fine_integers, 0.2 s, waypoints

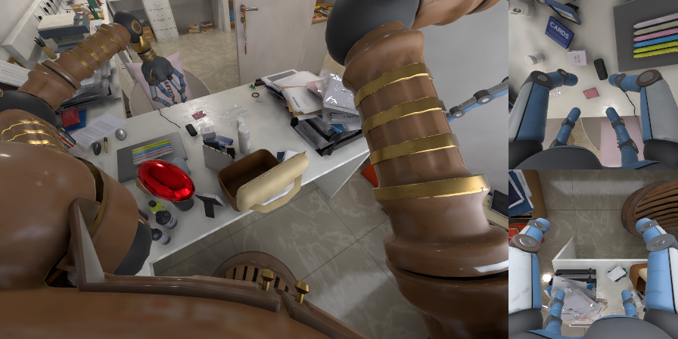R 551 -432 475, 0 0 -100, 0 100 0, 195, tips 0 -110 179, 109 0 179, 0 109 179, -109 0 179. L 723 608 262, 15 -11 -98, -95 24 -17, 85, tips 0 52 179, 52 0 179, 0 -52 178, -52 0 179. Camera 106 24 738, 54 16 -82, 28 -96 0
55093,-43232,47514,-4,-31395,27,19540,0,-10956,17894,10935,-12,17900,0,10935,17900,-10935,-12,17900,72258,60792,26164,-18806,24303,-2744,8508,0,5242,17865,5241,0,17890,-3,-5226,17842,-5237,2,17891

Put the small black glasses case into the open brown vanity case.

55057,-43246,47506,-2,-31406,14,19540,0,-10955,17894,10935,-12,17901,0,10935,17901,-10935,-12,17901,72884,61236,24624,-16814,25696,-2904,8541,0,5239,17870,5281,0,17899,-3,-5266,17851,-5277,1,17900
